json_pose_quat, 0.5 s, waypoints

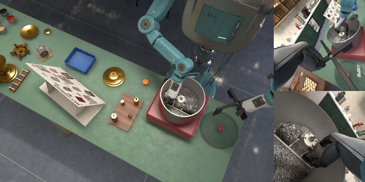R 478 -62 190, -9 -10 -99, 100 0 -9, 53, tips 16 11 124, 21 79 125, 4 80 125. L 477 264 373, 0 1 -100, -72 69 0, 8, tips 14 -35 125, 21 -58 125, 5 -59 125. Base. Camera 986 9 1360, -35 -20 -92, -46 89 -2
{"right": {"position": [0.478, -0.062, 0.190], "rotation": [0.004, 0.703, 0.708, -0.068], "gripper": 0.053, "thumb": [0.016, 0.011, 0.124], "index": [0.021, 0.079, 0.125], "middle": [0.004, 0.080, 0.125]}, "left": {"position": [0.477, 0.264, 0.373], "rotation": [0.002, -0.393, 0.919, 0.002], "gripper": 0.008, "thumb": [0.014, -0.035, 0.125], "index": [0.021, -0.058, 0.125], "middle": [0.005, -0.059, 0.125]}, "base": [0.000, 0.000, 0.000]}

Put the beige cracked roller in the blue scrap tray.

{"right": {"position": [0.477, -0.062, 0.200], "rotation": [0.004, 0.703, 0.708, -0.069], "gripper": 0.038, "thumb": [0.017, 0.040, 0.119], "index": [0.020, 0.062, 0.122], "middle": [0.004, 0.068, 0.123]}, "left": {"position": [0.477, 0.264, 0.374], "gripper": 0.000, "thumb": [0.018, -0.061, 0.114], "index": [0.020, -0.044, 0.119], "middle": [0.005, -0.047, 0.119]}}
